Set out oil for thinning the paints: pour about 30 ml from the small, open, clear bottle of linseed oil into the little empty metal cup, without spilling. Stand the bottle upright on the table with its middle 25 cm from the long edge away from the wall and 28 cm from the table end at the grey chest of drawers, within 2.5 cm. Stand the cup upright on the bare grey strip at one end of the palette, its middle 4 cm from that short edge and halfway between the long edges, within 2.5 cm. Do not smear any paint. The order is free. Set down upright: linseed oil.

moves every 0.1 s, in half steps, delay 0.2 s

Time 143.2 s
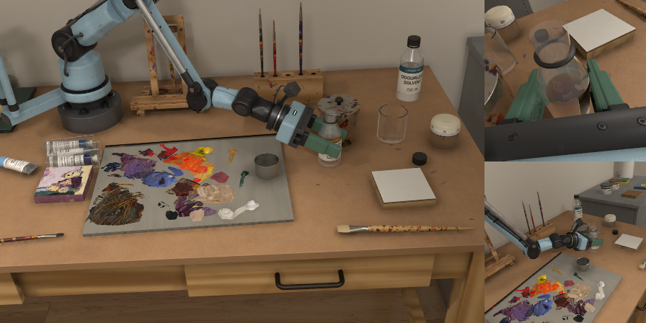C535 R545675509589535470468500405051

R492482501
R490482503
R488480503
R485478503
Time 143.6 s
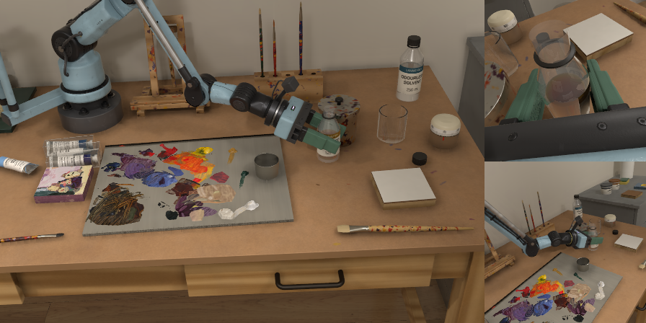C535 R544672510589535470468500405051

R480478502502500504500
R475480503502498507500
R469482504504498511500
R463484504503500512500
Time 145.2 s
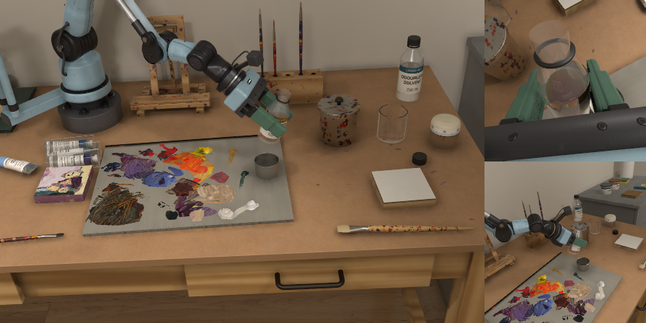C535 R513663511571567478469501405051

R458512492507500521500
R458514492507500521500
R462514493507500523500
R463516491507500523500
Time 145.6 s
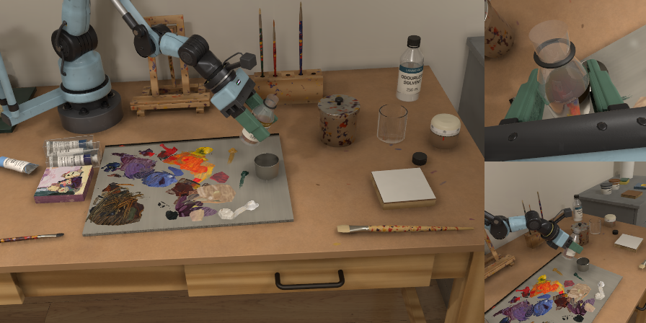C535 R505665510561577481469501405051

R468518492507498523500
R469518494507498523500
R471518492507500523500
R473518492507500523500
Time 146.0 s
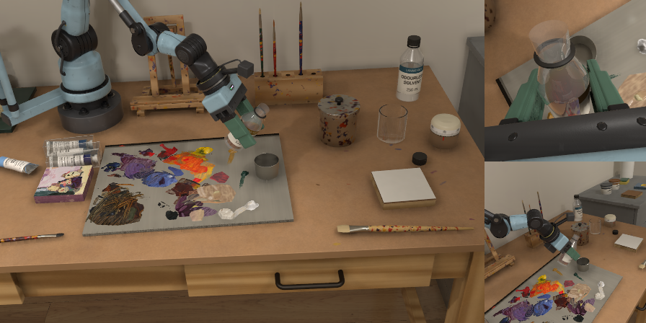C535 R498669509548587485470500405051

R478518493507500523500
R482516494507500523500
R484516495505500522500
R488516496507500521500
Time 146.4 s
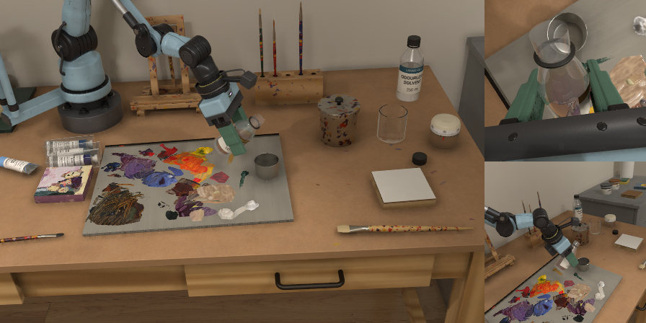C535 R493672507533594490470500405051

R490514497505498519500
R491510498506498518500
R493508499505500517500
R494508501503500515500
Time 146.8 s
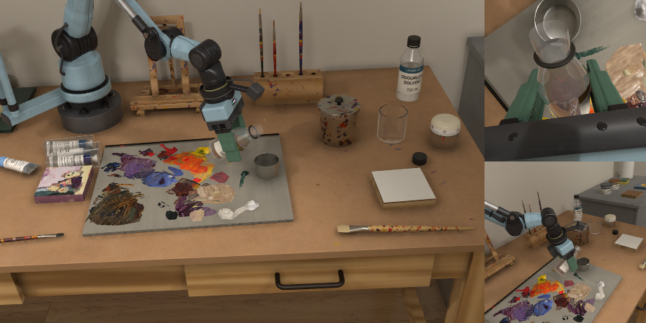C535 R490676506520598494471500404051

R494508501504500514500
R496506499503500512500
R496504499503500510500
R497502500503500510500
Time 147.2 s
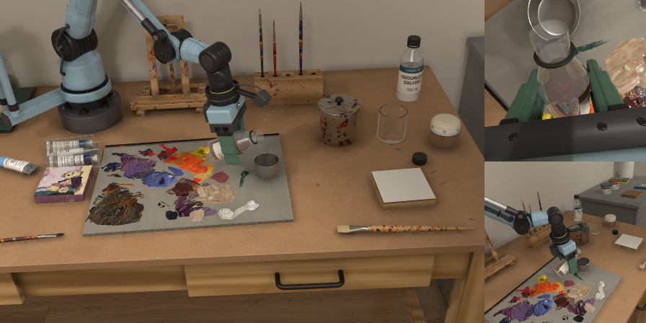C535 R489677506510600497471500404051

R500502500502500507500
R500502500502500507500
hold
hold
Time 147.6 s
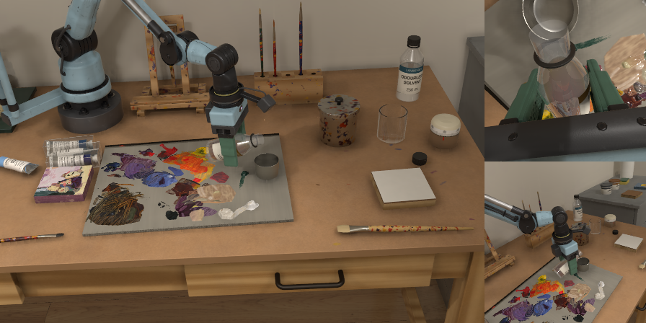C535 R489678506504600499471500404051

hold
hold
hold
hold
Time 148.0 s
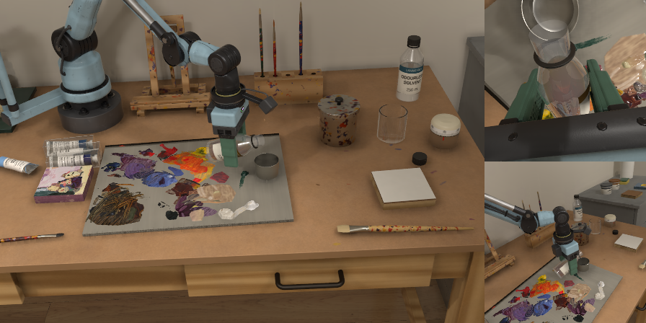C535 R489678506502600499471500404051

hold
R500500503502500501500
R500502503500500503500
R500502503501500506500
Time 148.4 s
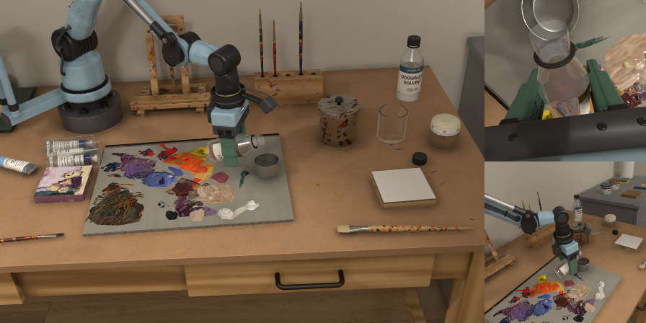C535 R488678506502600499471500404051

R499502502502500507500
R497502500502500507500
R496502499502500507500
R497502500504500508500
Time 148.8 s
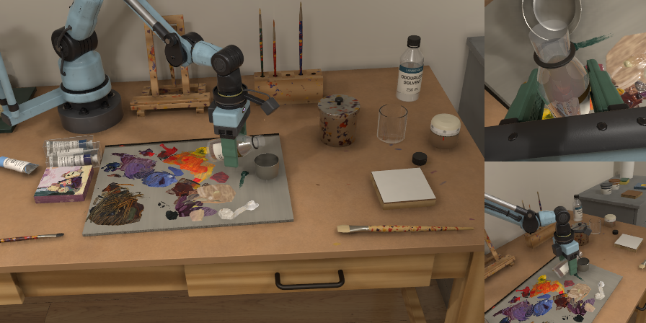C535 R488679507499600500471500404051

R497502500503500510500
R497502500503500510500
R497504500501500508500
R499504502502500507500
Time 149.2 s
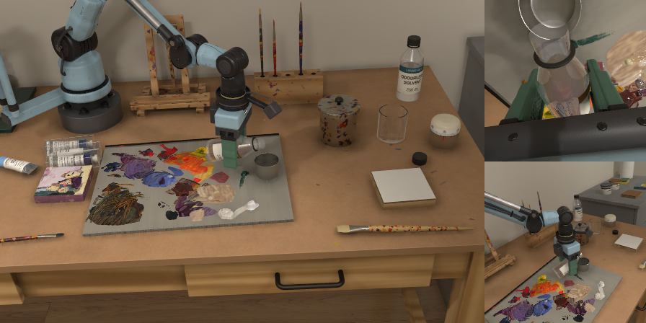C535 R488679507493600502471500404051

R499502502502500507500
R499502502
R499502502502500504500
R499502502502500504500
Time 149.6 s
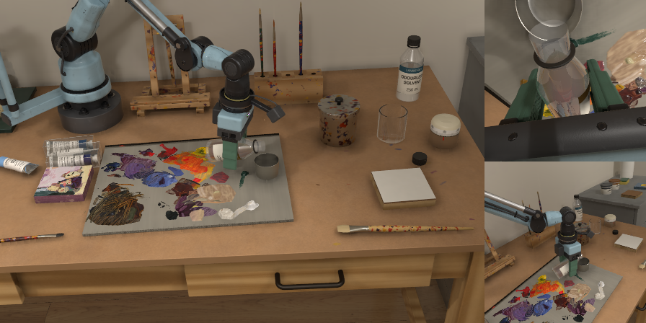C535 R487680507488599504471500404051

R500500500502500504500
R498500499500500503500
R498500499500500503500
R500500500500500503500
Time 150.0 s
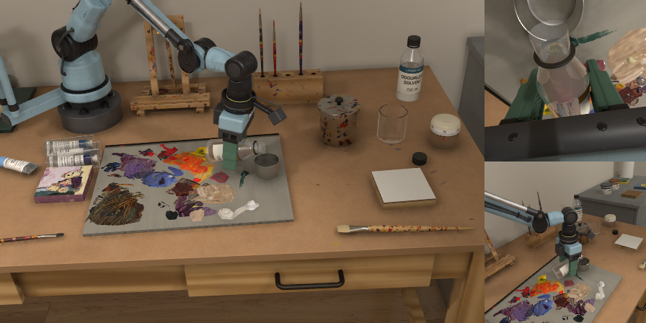C535 R487680507486599505471500404051

R500500500502500504500
hold
R499502502500500503500
hold
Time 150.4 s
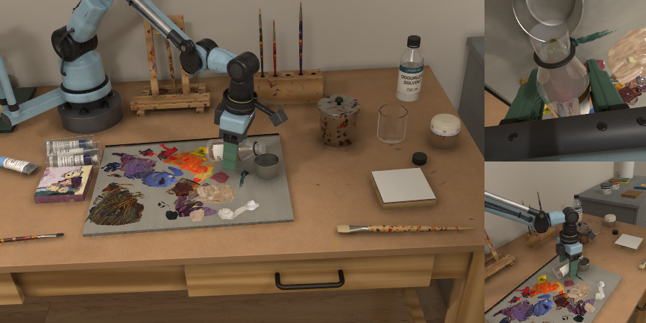C535 R487680507483598505471500404051

R500500500
hold
hold
hold
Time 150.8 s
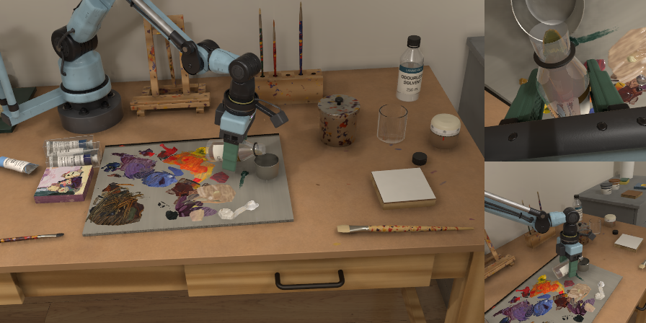C535 R487681507483598505471500404051

hold
hold
hold
hold
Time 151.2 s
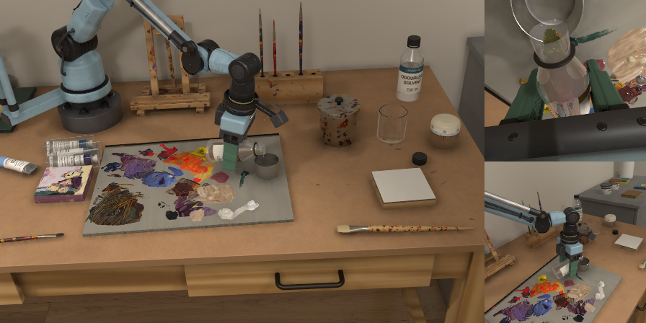C535 R487681507483598505471500404051

hold
hold
hold
R500500500500500503500
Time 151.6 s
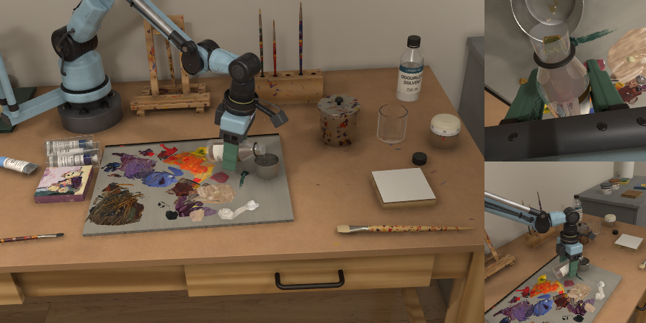C535 R487681507483598505471500404051

hold
R499500502500500503500
hold
R499500502500500503500
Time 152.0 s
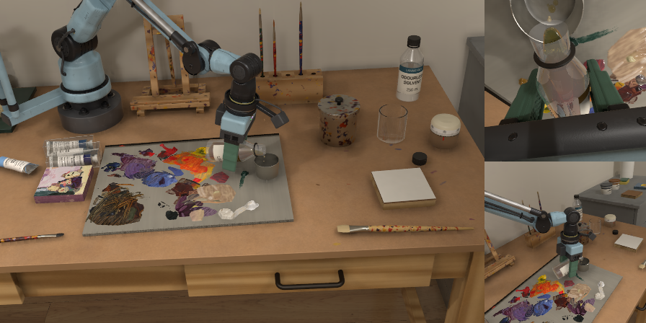C535 R487681507481598505471500404051

hold
R500498500502500504500
hold
R498498499
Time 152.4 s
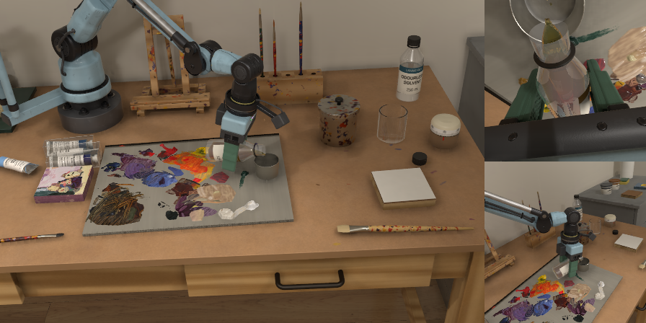C535 R487681507480598505471499404051

R498498499
R500498500502500501500
R500498500
hold
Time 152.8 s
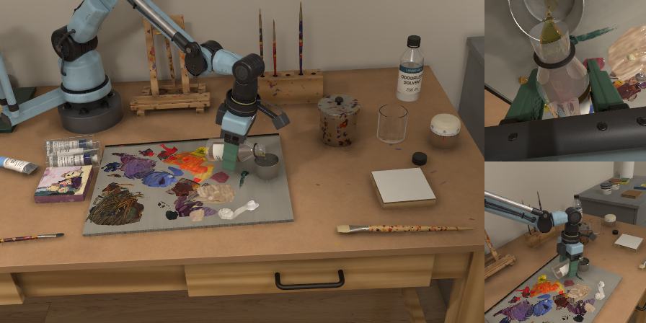C535 R486681507479598506471500404051

hold
hold
hold
hold
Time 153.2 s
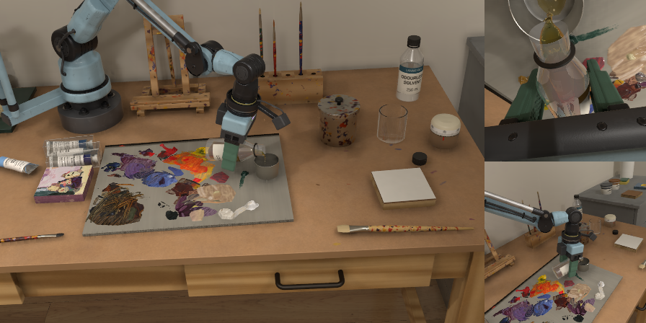C535 R486680507478597507471500404051

hold
hold
hold
hold
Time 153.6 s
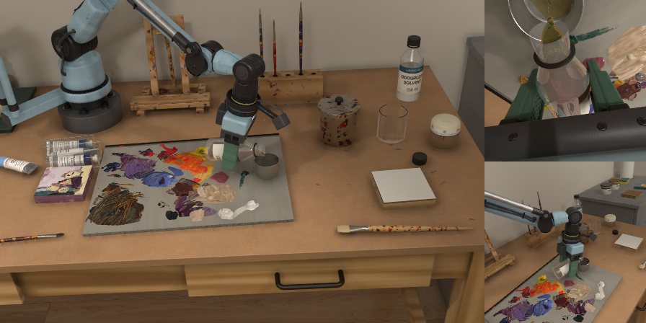C535 R486680507478597507471500404051

hold
hold
hold
hold
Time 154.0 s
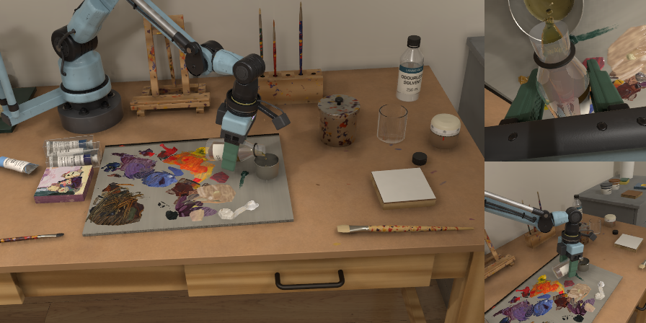C535 R486680507478597507471500404051

hold
hold
hold
hold
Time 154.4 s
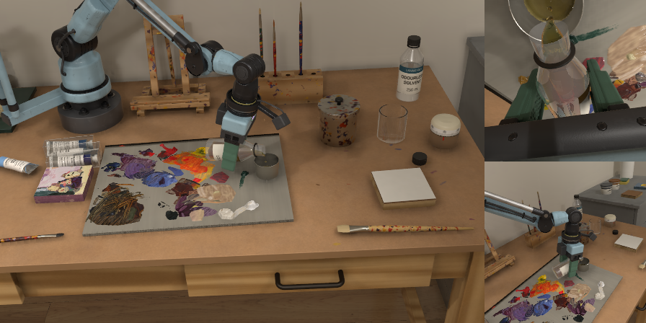C535 R486680507478597507471500404051

hold
hold
hold
hold
